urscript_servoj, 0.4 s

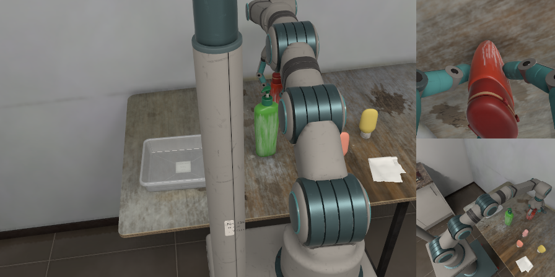R joints 2 56 6 45 0 73 -131, 759 -99 109, 0 0 -100, -62 79 0, 41, tips 0 -29 178, 30 17 178, -25 15 177. Camera -463 229 902, 78 -5 -62, -11 -99 -6
servoj([0.0418, 0.9778, 0.1012, 0.7868, 0.0005, 1.2756, -2.2783])
rq_move(198)
set_thumb([0.000, -0.029, 0.178])
set_index([0.030, 0.017, 0.178])
set_middle([-0.025, 0.015, 0.177])

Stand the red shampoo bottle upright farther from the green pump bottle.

servoj([0.0424, 0.9796, 0.1004, 0.7851, 0.0005, 1.2766, -2.2787])
rq_move(169)
set_thumb([0.000, -0.044, 0.178])
set_index([0.041, 0.023, 0.178])
set_middle([-0.037, 0.021, 0.178])
